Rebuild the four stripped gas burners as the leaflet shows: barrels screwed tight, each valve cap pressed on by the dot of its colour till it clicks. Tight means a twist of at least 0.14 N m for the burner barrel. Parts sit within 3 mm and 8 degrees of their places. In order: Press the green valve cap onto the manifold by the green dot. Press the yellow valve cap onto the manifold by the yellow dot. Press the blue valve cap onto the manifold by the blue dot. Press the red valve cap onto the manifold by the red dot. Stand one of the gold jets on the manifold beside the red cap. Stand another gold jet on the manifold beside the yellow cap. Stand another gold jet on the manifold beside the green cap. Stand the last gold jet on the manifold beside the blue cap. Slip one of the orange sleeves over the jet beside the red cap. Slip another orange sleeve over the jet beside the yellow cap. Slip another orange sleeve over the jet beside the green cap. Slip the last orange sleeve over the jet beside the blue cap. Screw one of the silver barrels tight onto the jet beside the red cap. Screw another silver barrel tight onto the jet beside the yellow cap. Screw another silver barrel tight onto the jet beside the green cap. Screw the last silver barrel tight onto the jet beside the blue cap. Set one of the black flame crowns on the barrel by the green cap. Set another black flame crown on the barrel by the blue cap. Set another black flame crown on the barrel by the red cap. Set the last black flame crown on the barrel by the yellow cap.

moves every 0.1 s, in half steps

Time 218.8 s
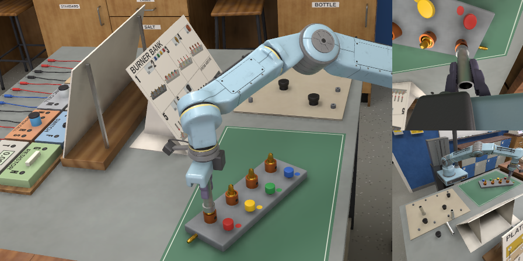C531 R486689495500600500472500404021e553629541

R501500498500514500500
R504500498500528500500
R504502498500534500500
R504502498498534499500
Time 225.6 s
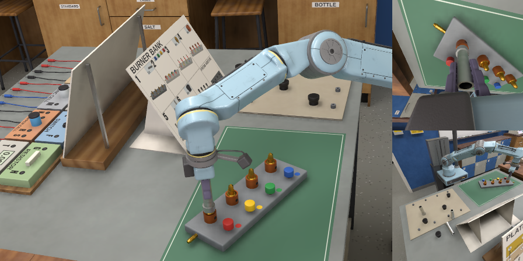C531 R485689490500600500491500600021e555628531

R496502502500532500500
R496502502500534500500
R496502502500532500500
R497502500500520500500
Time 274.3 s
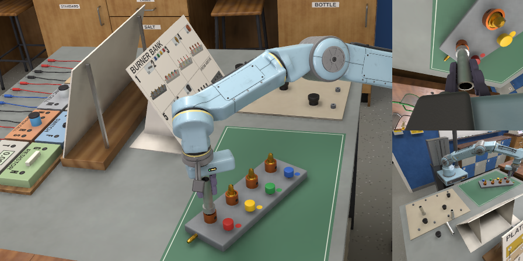C531 R482690492500600500597500523021e555629528

R502502504500528500500
R501502506500534500500
R501502506500534500500
R502502504500534500500
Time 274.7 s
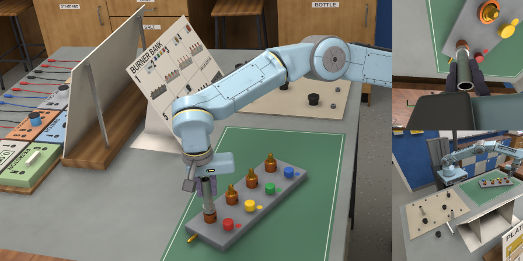C531 R482690493500600500600500499021e556628527

R502502504500530500500
R500502503500520500500
hold
R502502501
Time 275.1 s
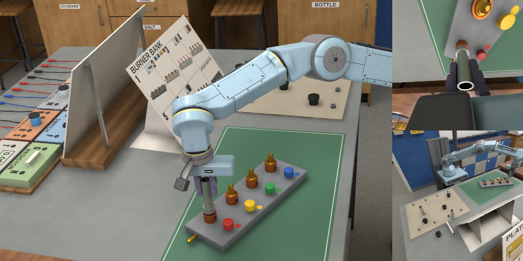C531 R482690493500600500599500484021e556628527

hold
hold
R500502503500514500500
R502502504500528500500
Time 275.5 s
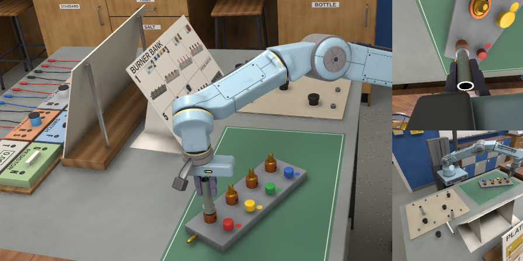C531 R482690494500600500597500476021e556628527

R502502504500532500500
R502502504500534500500
R502502504500534500500
R504502505500532500500
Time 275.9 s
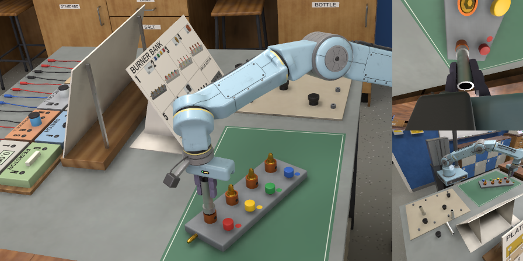C531 R483690494500600500588500453021e557627526

R502502504500520500500
hold
hold
R503502502500514500500
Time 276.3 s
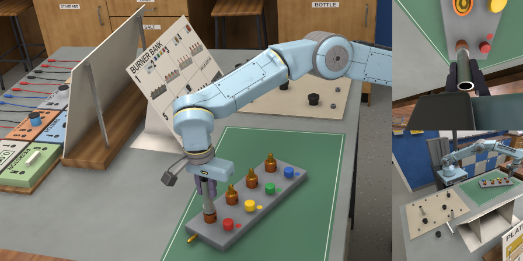C531 R483690494500600500584500446021e557626526

R502502504500528500500e501496506
R502502504500534500500e501496506
R502502504500534500500
R503502502500534500500
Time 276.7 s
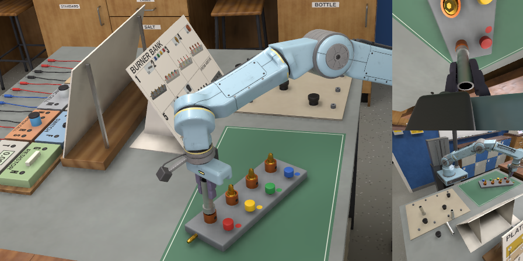C531 R483690495500600500568500427021e557626527

R503502502500532500500
R503502502500520500500
hold
hold
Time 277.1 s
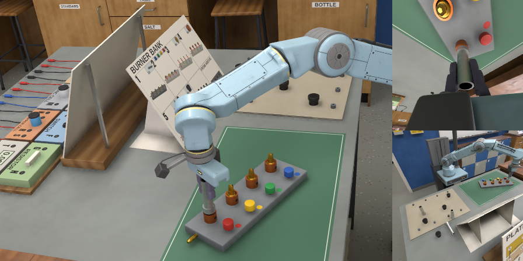C531 R484690495500600500558500419021e558625526

R502502501500514500500
R503502502500528500500
R503502502500532500500
R503502502500534500500
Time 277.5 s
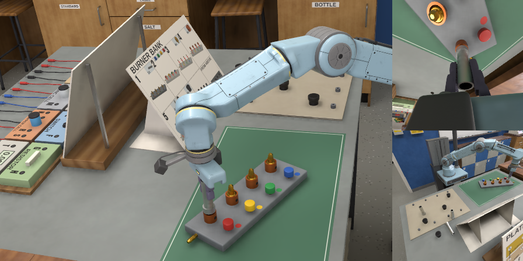C531 R484690495500600500544500410021e558624526

R503502502500534500500
R503500502500532500500
R502500501500520500500
hold
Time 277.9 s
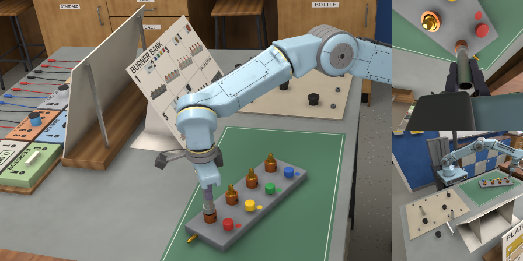C531 R485690495500600500523500403021e559623525

hold
R500500500500500500515
R500500500500500500510
hold
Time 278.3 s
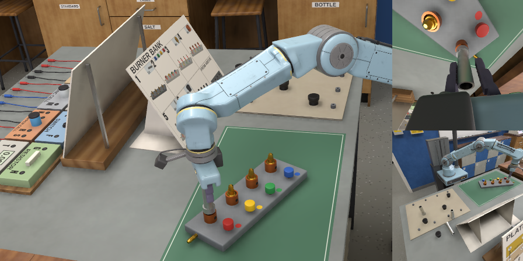C531 R485690495500600500523500403031e559623525

hold
R500500500500498500500
R499500504500492500500
R498500506500484500500
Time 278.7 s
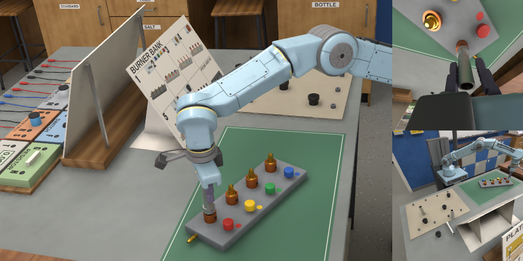C531 R484690496500600500527500404031e559623525

R495500504500474500500
R496500499500464500500
R496500499500462500500
R496500499500462500500
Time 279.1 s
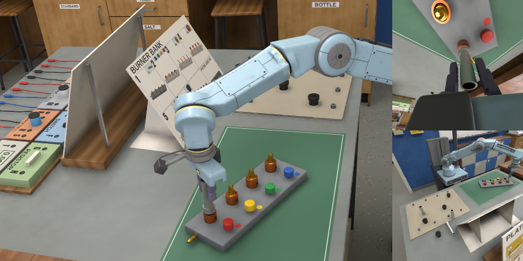C531 R483690496500600500551500414031e558624526

R495500497500462500500
R495502497500462500500
R497502498500462500500
R497500498500462500500
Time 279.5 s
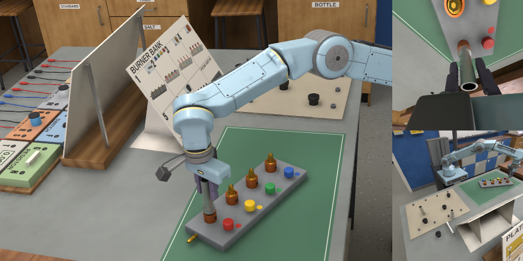C531 R482690496500600500574500433031e557626526

R498498496500462500500e494510508
R497500498500464500500e493510507
R497502498500462500500e495508504
R499500494500462500500
